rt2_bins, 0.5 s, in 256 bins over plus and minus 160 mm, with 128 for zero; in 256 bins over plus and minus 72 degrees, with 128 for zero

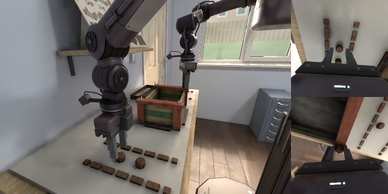R 377 3 137, 0 0 -100, 46 -89 0, 26. L 468 458 52, 0 0 -100, 9 -100 -1, 40. Camera 251 702 323, 43 -83 -34, -89 -45 -3

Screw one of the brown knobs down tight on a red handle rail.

0 128 128 128 129 129 128 167 128 128 128 128 128 128 163
